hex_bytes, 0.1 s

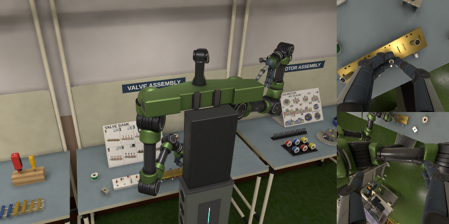R 527 596 1444, -42 85 -32, 63 53 57, 126, tips 0 -75 146, 12 74 147, -12 74 147. L 84 1198 1468, 7 96 26, 97 0 -26, 1, tips 0 10 145, 12 -7 147, -12 -8 147. Base. Camera 2111, 0 48 88, 100 0 0

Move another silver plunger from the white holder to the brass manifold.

8008008008008008000008008008008008008008008008008017FF80D800800800FFF800800800800800800800800800800800800
